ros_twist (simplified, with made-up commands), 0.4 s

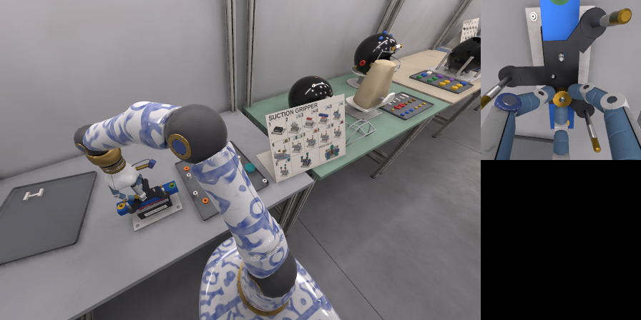R 480 254 119, 0 0 -100, -85 52 0, 20, tips 0 -17 147, 18 9 147, -14 9 146. Base. Head -30 47. Camera 9 111 657, 59 -34 -73, -50 -87 0

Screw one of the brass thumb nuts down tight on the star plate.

twist: {linear: {x: 0.000, y: -0.001, z: 0.002}, angular: {x: 0.00, y: 0.00, z: -1.79}}
gripper: {position: 0.003}
thumb: {thumb_x: 0.000, thumb_y: 0.015, thumb_z: -0.010}
index: {index_x: -0.015, index_y: -0.007, index_z: -0.010}
middle: {middle_x: 0.014, middle_y: -0.009, middle_z: -0.009}
cmd_vel: {linear: {x: 0.000, y: 0.000}, angular: {z: 0.000}}
head: {pan: 0.00, tilt: 0.00}
